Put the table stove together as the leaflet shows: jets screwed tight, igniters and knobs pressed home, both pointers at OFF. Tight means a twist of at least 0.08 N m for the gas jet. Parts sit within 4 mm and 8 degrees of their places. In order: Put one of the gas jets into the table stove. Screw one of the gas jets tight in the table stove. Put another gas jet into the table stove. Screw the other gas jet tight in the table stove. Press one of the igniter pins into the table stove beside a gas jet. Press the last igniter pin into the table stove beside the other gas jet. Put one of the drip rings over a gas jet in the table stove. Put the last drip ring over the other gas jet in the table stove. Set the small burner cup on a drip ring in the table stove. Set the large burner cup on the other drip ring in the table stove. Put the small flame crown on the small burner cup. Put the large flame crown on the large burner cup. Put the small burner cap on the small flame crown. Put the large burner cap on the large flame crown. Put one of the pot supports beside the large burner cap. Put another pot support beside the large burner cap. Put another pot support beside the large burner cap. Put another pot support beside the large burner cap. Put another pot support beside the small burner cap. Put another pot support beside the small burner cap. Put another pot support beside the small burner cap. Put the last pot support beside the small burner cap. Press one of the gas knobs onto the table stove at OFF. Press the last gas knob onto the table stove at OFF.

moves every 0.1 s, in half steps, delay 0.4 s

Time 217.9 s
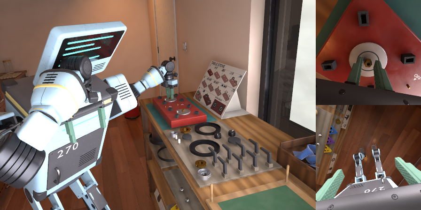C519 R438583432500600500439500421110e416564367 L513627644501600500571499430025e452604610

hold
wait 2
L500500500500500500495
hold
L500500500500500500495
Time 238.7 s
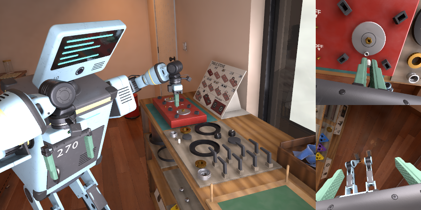C519 R433593401500600500439500421110e379561350 L520619581501600499518499402009e454592611

hold
L499502498
L499508498
L499510498
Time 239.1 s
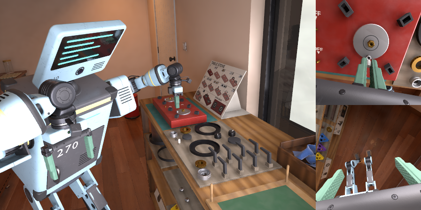C519 R433593401500600500439500421110e379561350 L520621581501600500518500402009e454592611

L500510500
L501508502
L503506501
L502504499
L499504498
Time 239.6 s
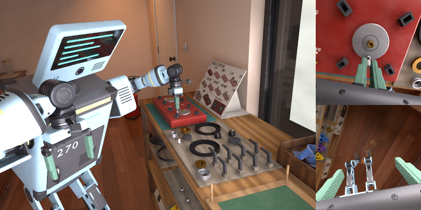C519 R433593401500600500439500421110e379561350 L520622581501600500518500402009e453592611

L500506500
L500506500
L499506498
hold
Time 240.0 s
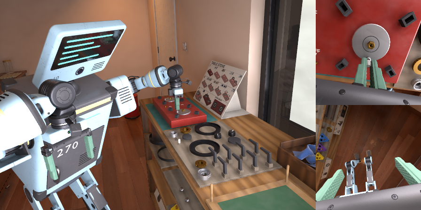C519 R433593401500600500439500421110e379561350 L520623581501600500518500402009e453593611

L500500500
hold
hold
hold
hold
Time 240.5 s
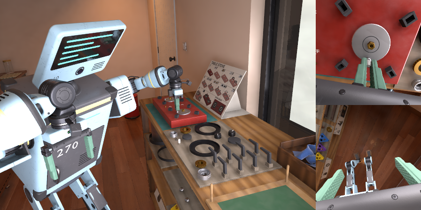C519 R433593401500600500439500421110e379561350 L520624581501600500518500402009e453593611

hold
L499500498
L499502498
L499504498
L499508498
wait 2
L499504498
hold
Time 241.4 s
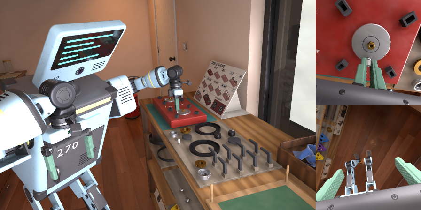C519 R433593401500600500439500421110e379560350 L520624581501600500518500402009e453593611

L501506497
hold
L499506496
L497506497498500501500
L497506499
L499506498
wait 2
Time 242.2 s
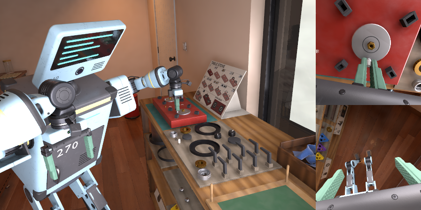C519 R433593401500600500439500421110e379561350 L520625581501600500518500402009e453593611

hold
L500506500
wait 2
L501506502
hold
L503506501
